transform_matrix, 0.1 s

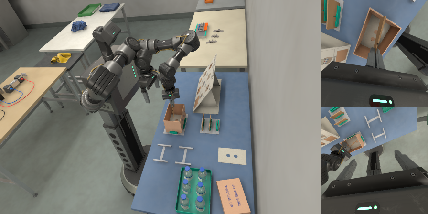R 368 -118 503, 0 0 -100, 0 -100 0, 110. L 349 107 201, 0 0 -100, -92 -40 0, 2. Base. Camera 869 -839 1222, -40 61 -69, 90 40 -17
right matrix: 1.000 -0.001 0.000 0.368 -0.001 -1.000 0.000 -0.118 0.000 0.000 -1.000 0.503; gripper: 0.110
left matrix: 0.400 -0.916 0.000 0.349 -0.916 -0.400 -0.003 0.107 0.003 0.002 -1.000 0.201; gripper: 0.002
base: 0.000 0.000 0.000

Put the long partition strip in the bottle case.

right matrix: 1.000 -0.001 0.000 0.368 -0.001 -1.000 0.000 -0.119 0.000 0.000 -1.000 0.503
left matrix: 0.400 -0.917 0.000 0.350 -0.917 -0.400 -0.003 0.107 0.003 0.001 -1.000 0.197; gripper: 0.000
